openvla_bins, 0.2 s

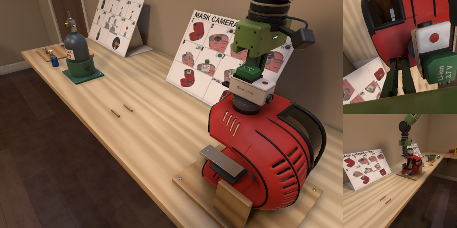R 165 -54 482, -1 81 59, -75 39 -54, 11. Camera 462, 1 -81 -59

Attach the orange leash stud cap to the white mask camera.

127 125 127 128 128 128 0
